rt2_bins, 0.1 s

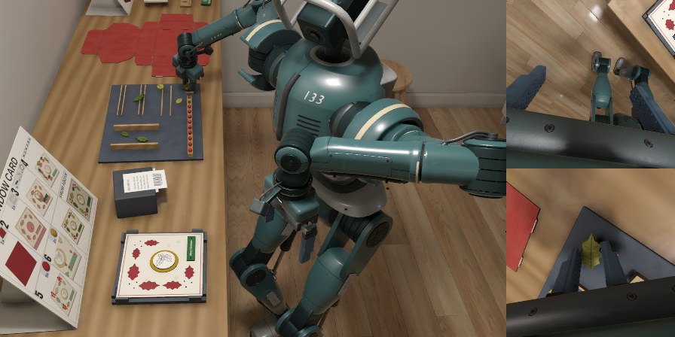R 40 -715 34, -16 -31 -94, -29 92 -26, 27. L 323 263 309, 0 0 -100, 0 -100 0, 110. Base. Camera 784 812 1084, -43 -63 -65, -84 53 4

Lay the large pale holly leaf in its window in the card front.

0 132 133 141 129 128 130 255 128 128 128 128 128 128 0 128 128 128
